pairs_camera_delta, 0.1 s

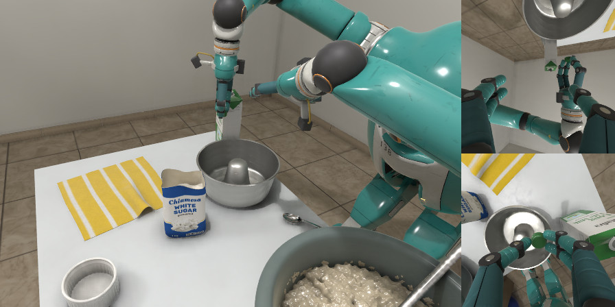R -23 -116 785, -9 83 55, 6 -54 84, 19, tips 0 -19 145, 12 16 147, -12 18 146. L 109 -128 645, -17 -4 98, -98 0 -17, 101, tips 0 60 146, 12 -59 147, -12 -59 147. Camera 531, 6 -84 -54

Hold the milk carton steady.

R: position x=+0 y=-32 z=-5 rotation rx=+1.7 ry=-19.4 rz=-12.2 grip=-15 thumb thumb_x=+0 thumb_y=+6 thumb_z=-2 index index_x=+0 index_y=-5 index_z=-2 middle middle_x=+0 middle_y=-3 middle_z=-1 | L: position x=-11 y=-3 z=+17 rotation rx=+0.5 ry=-0.9 rz=-0.4 grip=+4 thumb thumb_x=+0 thumb_y=+2 thumb_z=+0 index index_x=+0 index_y=-2 index_z=+0 middle middle_x=+0 middle_y=-2 middle_z=+0
